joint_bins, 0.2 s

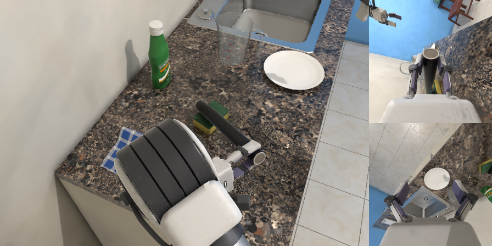R joints 132 0 36 0 -96 0, 680 -248 314, 0 0 -100, 0 100 0, 96. L joints 126 18 115 91 -76 -64, 542 124 116, 30 -95 -5, -29 -4 -96, 33. Torso joints 639. Camera 194 397 738, 61 -19 -77, -33 -94 -3

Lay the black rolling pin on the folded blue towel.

128 128 128 128 128 128 255 128 128 128 128 128 128 0 128
